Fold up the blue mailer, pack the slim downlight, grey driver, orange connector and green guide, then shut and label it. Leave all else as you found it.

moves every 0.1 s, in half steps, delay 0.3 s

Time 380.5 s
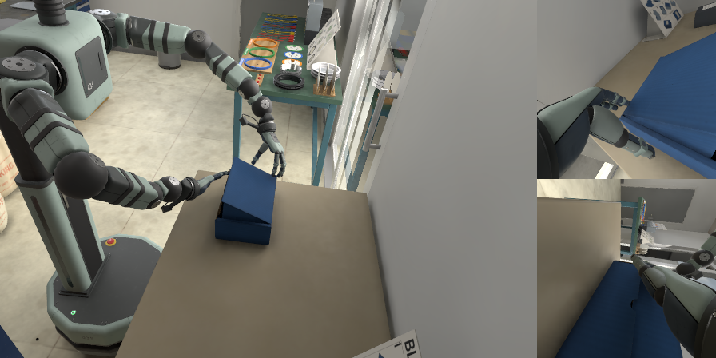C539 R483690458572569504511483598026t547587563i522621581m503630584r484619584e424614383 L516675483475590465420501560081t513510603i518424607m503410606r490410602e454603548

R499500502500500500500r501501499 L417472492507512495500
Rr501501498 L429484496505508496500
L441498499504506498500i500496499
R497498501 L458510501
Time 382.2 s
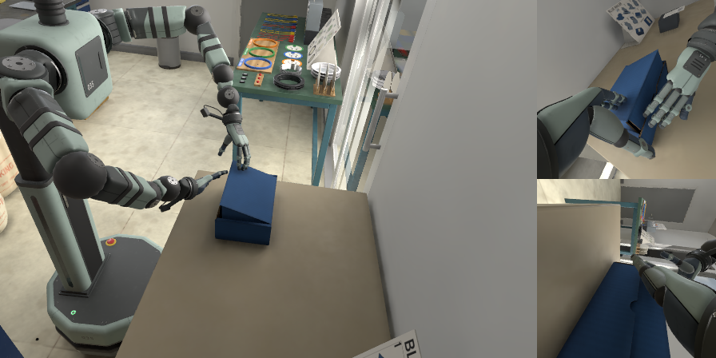C539 R481690457572570504512483598026t547587563i522621581m503630584r485621582e423614383 L488672482477594475428501569081t512510603i518412604m504409605r490410602e451589564

R456472468511524525500 L495516502
R454470467514526528500 L496510502
R454472467514526528500
R454470467514526528500
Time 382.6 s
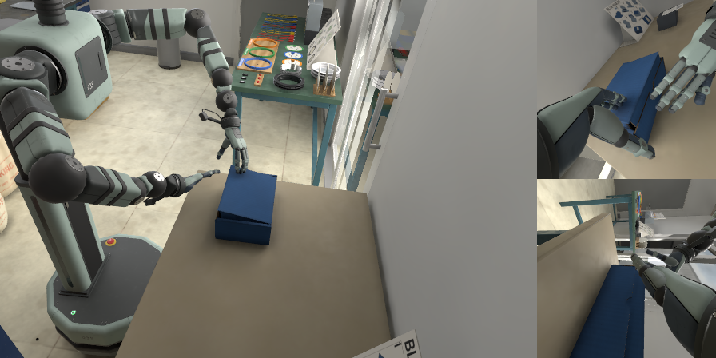C539 R471685451561579500527479594026t547587563i522621581m503630584r485621582e414610375 L487675482477594475428501569081t512510603i518412604m504412605r490410602e451592564

R456470468513526526500 Lm499502501
R456472468513524526500
R459474470513522526500
R474484481508516518500 Lm499501500
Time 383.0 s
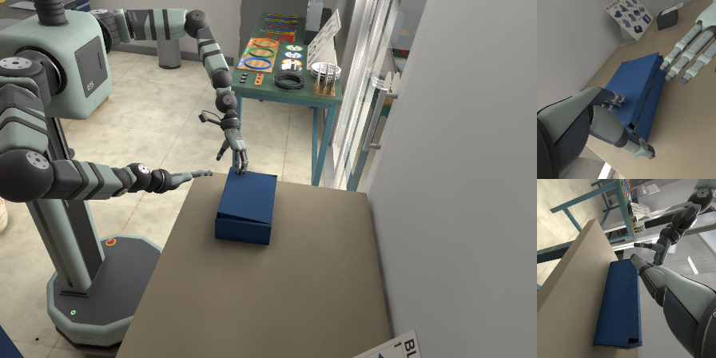C539 R463680445546589499546477586026t547587563i522621581m503630584r485621582e407605370 L487676482477594475428501569081t512510603i518412604m504411605r490410602e451592564

R490494494
hold
hold
hold
